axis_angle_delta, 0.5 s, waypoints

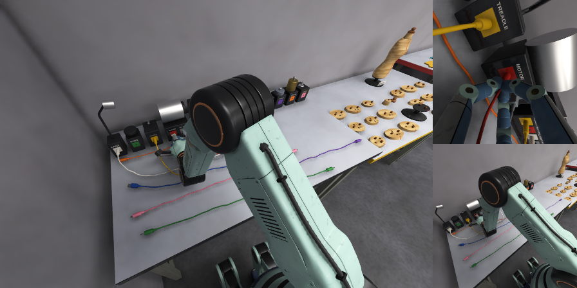R 604 159 48, 97 5 -24, 19 -76 63, 0, tips 0 -12 149, 2 -1 144, -10 3 149. Base. Camera 50 181 593, 62 -24 -74, -37 -93 0

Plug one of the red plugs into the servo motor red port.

position: 1.0 0.3 0.0; rotation: 0.41 0.54 -0.73 0.1; gripper: 0.0; thumb: 0.0 1.2 -0.7; index: 0.4 0.8 0.4; middle: 0.9 -0.7 -0.7
base: 0.0 0.0 0.0
